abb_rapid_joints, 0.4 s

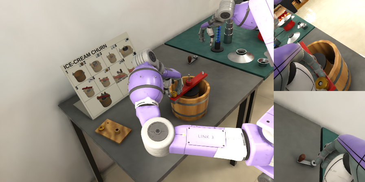R joints 135 47 -77 84 -115 86 -130, 661 -270 961, 0 0 -100, 97 -26 0, 47, tips 15 16 124, 24 77 125, 7 78 125, -10 40 66. L joints 129 47 -72 88 122 -88 -53, 519 142 942, 0 0 -100, 17 99 0, 19, tips 15 -30 124, 23 -65 125, 6 -63 125, -10 -44 56. Torso joints 251. Base. Camera -19 678 1557, 66 -44 -61, -64 -76 -14
T_ROB_R: MoveAbsJ [135.3,47.3,-77.2,84.4,-114.9,85.9,-130.5], vmax, fine, tool0;
T_ROB_R: g_MoveTo 46.7;
T_ROB_R: Set_thumb [15.1,15.7,124.1];
T_ROB_R: Set_index [24.1,77.1,125.0];
T_ROB_R: Set_middle [6.6,77.8,125.2];
T_ROB_R: Set_ring [-10.2,40.1,66.0];
T_ROB_L: MoveAbsJ [129.2,46.8,-71.7,88.0,121.9,-88.5,-52.8], vmax, fine, tool0;
T_ROB_L: g_MoveTo 19.4;
T_ROB_L: Set_thumb [14.6,-29.5,123.9];
T_ROB_L: Set_index [23.2,-64.8,125.0];
T_ROB_L: Set_middle [5.5,-63.0,124.8];
T_ROB_L: Set_ring [-10.2,-43.5,55.6];
Set_torso [250.9];
Set_base [0.0,0.0,0.0];

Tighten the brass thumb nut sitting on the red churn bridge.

T_ROB_R: g_MoveTo 46.8;
T_ROB_R: Set_thumb [15.2,15.8,124.1];
T_ROB_R: Set_index [24.1,76.7,124.9];
T_ROB_R: Set_middle [6.6,77.9,125.2];
T_ROB_R: Set_ring [-10.2,40.1,66.1];
T_ROB_L: MoveAbsJ [129.3,46.8,-71.8,88.2,121.6,-88.4,-52.8], vmax, fine, tool0;
T_ROB_L: g_MoveTo 24.0;
T_ROB_L: Set_thumb [14.5,-27.0,124.3];
T_ROB_L: Set_index [22.9,-67.7,125.2];
T_ROB_L: Set_middle [5.4,-66.1,125.1];
T_ROB_L: Set_ring [-10.2,-43.6,55.6];
Set_base [0.2,0.0,0.0];
